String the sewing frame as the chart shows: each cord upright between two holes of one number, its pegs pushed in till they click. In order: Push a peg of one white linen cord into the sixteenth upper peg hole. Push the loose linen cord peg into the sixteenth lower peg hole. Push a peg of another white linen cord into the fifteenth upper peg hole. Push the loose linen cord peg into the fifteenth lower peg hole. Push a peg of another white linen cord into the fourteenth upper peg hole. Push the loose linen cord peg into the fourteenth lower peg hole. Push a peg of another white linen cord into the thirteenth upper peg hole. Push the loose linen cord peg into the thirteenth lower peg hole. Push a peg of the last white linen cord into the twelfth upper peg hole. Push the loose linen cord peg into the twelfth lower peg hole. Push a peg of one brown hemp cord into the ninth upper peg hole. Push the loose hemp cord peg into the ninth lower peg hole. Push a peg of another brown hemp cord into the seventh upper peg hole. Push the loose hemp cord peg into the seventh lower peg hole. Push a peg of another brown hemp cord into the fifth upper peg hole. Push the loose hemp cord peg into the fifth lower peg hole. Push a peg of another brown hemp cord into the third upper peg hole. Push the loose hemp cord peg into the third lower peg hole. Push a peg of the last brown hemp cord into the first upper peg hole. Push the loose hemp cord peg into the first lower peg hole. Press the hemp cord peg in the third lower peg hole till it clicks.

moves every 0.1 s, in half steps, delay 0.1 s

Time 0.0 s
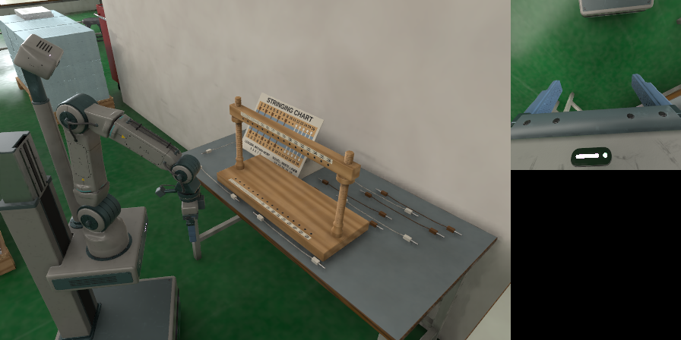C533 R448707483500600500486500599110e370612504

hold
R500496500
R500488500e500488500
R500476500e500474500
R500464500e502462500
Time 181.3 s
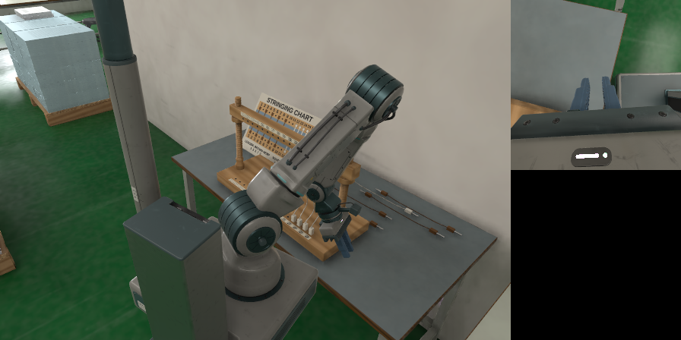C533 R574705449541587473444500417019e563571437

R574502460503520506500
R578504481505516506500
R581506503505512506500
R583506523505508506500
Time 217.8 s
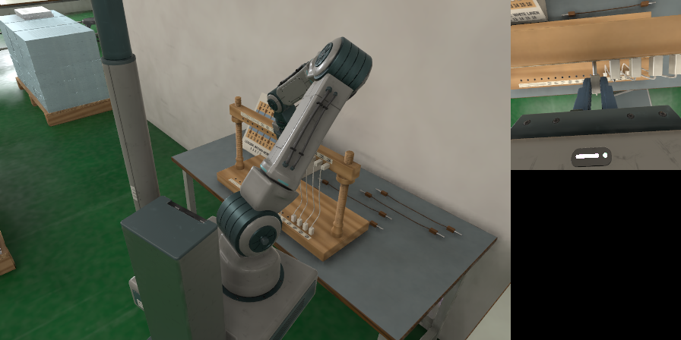C533 R533661526524595520564500423013e545559444

R511502509e512512503
R511502509
R509502507
R511502509
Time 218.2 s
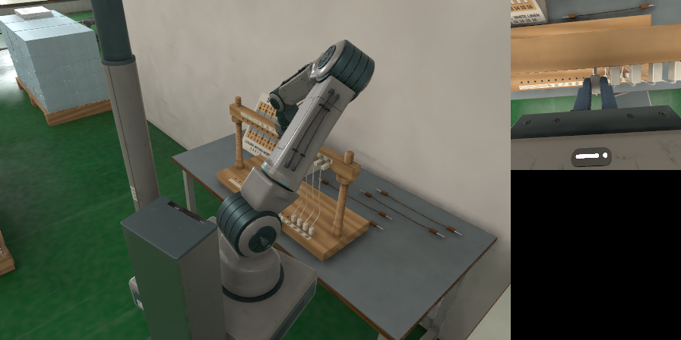C533 R535661527524595520564500423013e546561444

R513502511
R513502511
R513502509
R511502507
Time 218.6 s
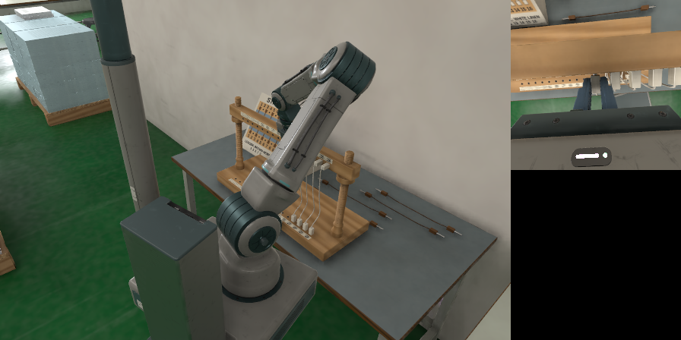C533 R536661529523595519564500423013e547562445

hold
hold
R502502500500502500500
R500502498
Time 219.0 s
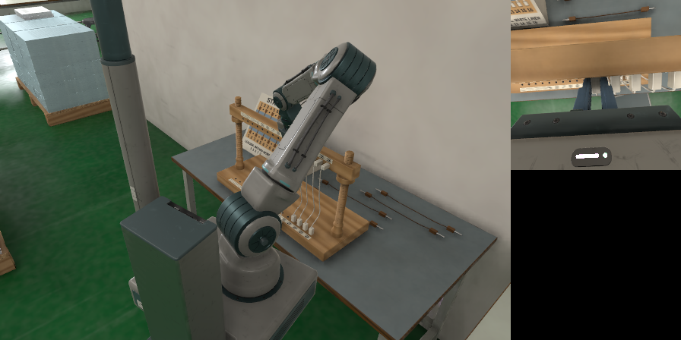C533 R537661529523595519564500424013e548562445

R498502496
hold
hold
R500502498
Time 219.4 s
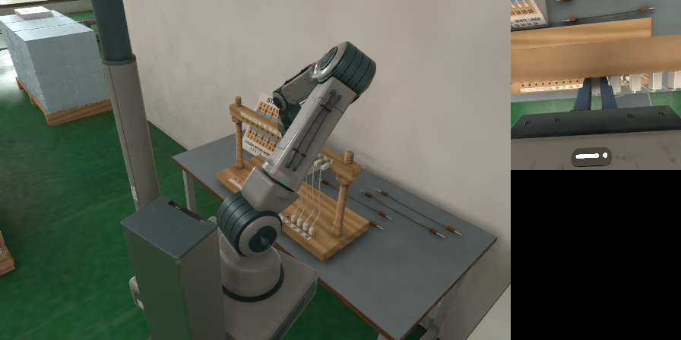C533 R537661529524595520564500423013e547561445

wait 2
R502502498500500500515
R502500498500500500507
R500498496
R495494494
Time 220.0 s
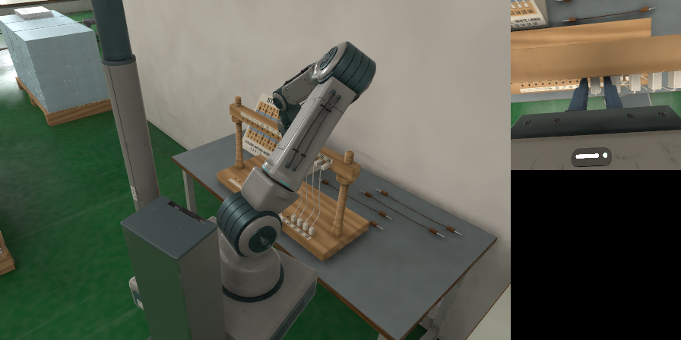C533 R537661529524595520564500423020e547561445

R489492491
R485490488
R478492482
R471498477502500498500
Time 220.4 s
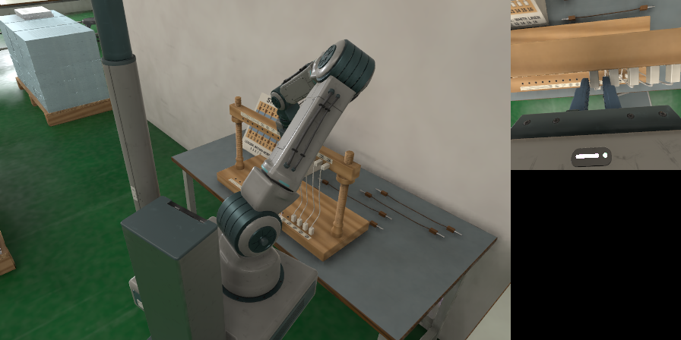C533 R535659527524595520564500423020e545559443

R462510470504500496500
R458520466505500493500
R460532468505500493500
R465544474507500493500e478498521
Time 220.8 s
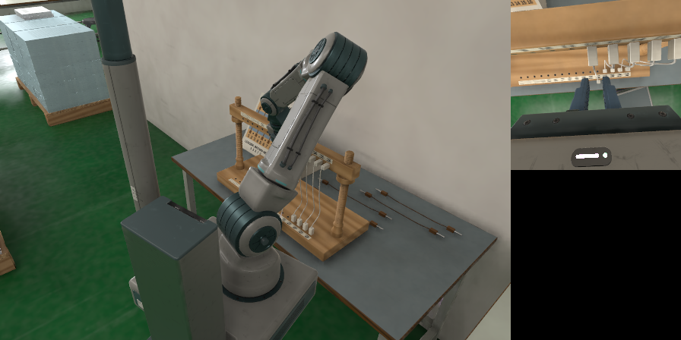C533 R527662520527593523564500423020e538555442

R474554483507500491500e488508534
R483558488507500491500e491516543
R487562489507500491500e493524547
R489562489509500489500e498532553
